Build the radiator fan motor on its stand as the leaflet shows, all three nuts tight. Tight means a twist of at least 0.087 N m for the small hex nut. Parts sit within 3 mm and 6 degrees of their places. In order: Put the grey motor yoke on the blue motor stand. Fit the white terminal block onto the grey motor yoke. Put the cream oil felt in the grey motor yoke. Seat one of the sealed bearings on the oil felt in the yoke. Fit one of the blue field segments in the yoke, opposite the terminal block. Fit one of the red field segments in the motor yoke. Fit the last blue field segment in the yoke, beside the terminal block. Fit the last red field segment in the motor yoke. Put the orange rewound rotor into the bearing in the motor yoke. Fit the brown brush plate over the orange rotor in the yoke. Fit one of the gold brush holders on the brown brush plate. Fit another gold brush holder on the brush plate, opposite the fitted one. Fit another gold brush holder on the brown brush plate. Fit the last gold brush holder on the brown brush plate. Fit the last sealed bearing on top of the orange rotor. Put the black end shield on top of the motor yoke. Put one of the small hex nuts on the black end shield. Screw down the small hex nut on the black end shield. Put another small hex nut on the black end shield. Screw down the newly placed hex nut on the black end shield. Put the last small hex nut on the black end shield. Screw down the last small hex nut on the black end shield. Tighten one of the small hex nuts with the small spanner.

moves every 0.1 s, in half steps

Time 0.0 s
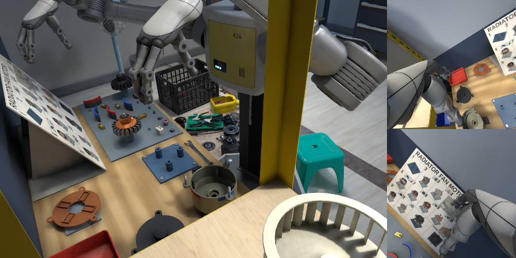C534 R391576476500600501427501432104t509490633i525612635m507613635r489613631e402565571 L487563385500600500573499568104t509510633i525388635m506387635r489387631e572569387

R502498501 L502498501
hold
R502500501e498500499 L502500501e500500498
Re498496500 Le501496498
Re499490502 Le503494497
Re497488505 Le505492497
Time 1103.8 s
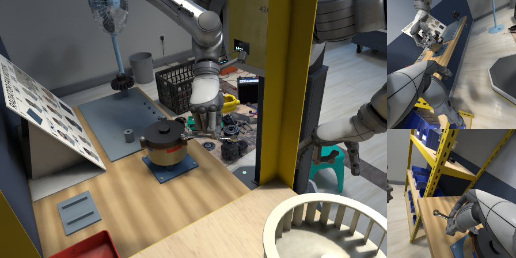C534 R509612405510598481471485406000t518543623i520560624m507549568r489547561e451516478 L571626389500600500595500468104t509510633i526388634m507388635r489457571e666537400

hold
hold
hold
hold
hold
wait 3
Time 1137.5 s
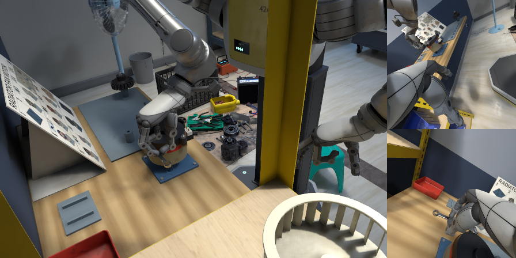C534 R474612393491598481412483455000t518543623i520560624m507549568r489547561e455522472 L571626389500600500595500468104t509510633i526388634m507388635r489457571e666537400

R498498500500504500500
R498498500500504500500
R498498500500504500500
R498498500500504500500
R499498502500504500500
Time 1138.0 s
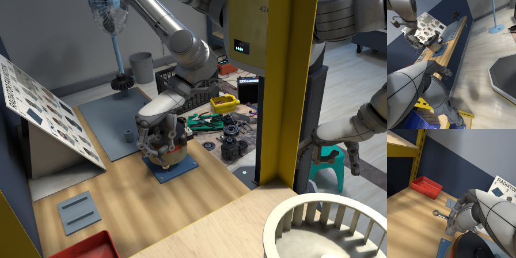C534 R474612393490598481411483458000t518543623i520560624m507549568r489547561e456522471 L571626389500600500595500468104t509510633i526388634m507388635r489457571e666537400

hold
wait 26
R499498502
R499498502500502500500
R496498501500504500500
R496498501500506500500
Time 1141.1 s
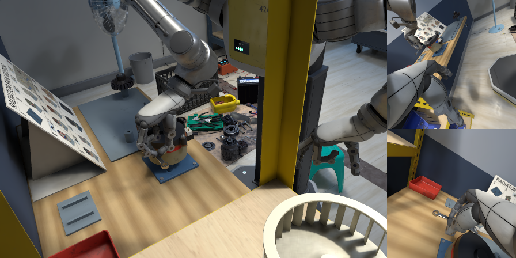C534 R473612392490598482410483460000t518543623i520560624m507549568r489547561e456522471 L571626389500600500595500468104t509510633i526388634m507388635r489457571e666537400

hold
R497498503500504500500
R496498501500504500500
R497498503500504500500
R499498502498504500500
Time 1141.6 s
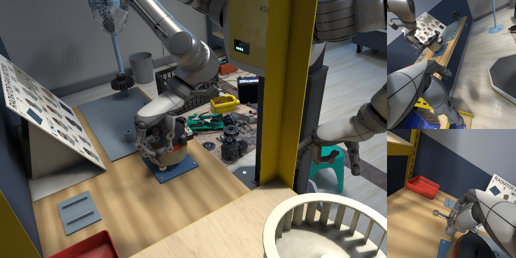C534 R473612392489598482408483463000t518543623i520560624m507549568r489547561e456523470 L571626389500600500595500468104t509510633i526388634m507388635r489457571e666537400

R501498504500500500500
hold
hold
R499498502
hold
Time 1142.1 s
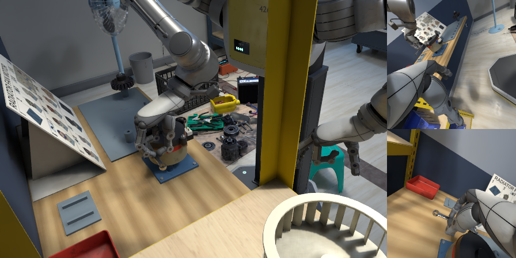C534 R473612392489598482408483463000t518543623i520560624m507549568r489547561e456523470 L571626389500600500595500468104t509510633i526388634m507388635r489457571e666537400

hold
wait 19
R499498502500502500500
R497498503500504500500
R497498503500504500500
R496498501500504500500
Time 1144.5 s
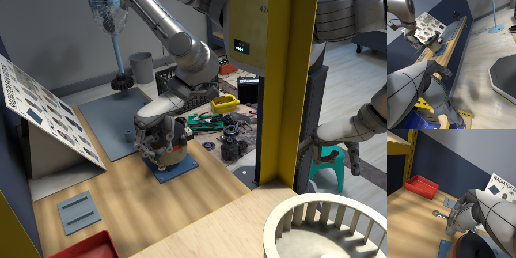C534 R472612392489598483408483465000t518543623i520560624m507549568r489547561e457523470 L571626389500600500595500468104t509510633i526388634m507388635r489457571e666537400

R496498501500504500500
R497498503500504500500
R497498503498506500500
R497498503498506500500
R499498502
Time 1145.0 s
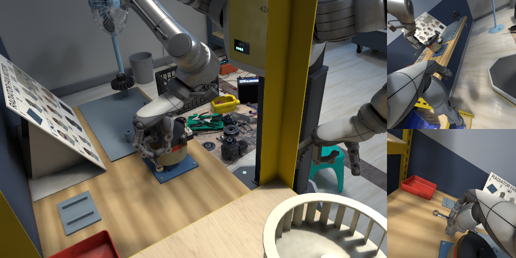C534 R471612391488598482406483470000t518543623i520560624m507549568r489547561e457523469 L571626389500600500595500468104t509510633i526388634m507388635r489457571e666537400

hold
hold
hold
hold
hold
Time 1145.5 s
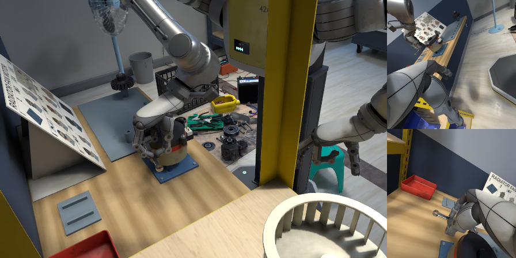C534 R471612392488598483406483470000t518543623i520560624m507549568r489547561e458523469 L571626389500600500595500468104t509510633i526388634m507388635r489457571e666537400

hold
hold
hold
hold
hold
